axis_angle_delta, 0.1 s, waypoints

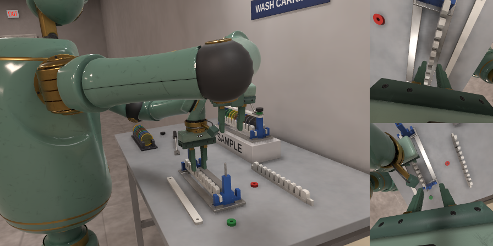R 449 -241 225, 7 21 -98, 94 -35 -1, 40. L 412 -115 77, -1 -1 -100, -99 15 1, 25. Base. Camera -13 -845 434, 46 86 -24, 87 -48 -8

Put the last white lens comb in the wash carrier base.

right position: 7.2 -0.2 -5.8; rotation: -0.73 0.12 0.67 7.2
left position: -0.6 5.1 3.5; rotation: -0.62 0.09 0.78 5.1
base: 0.0 0.0 0.0
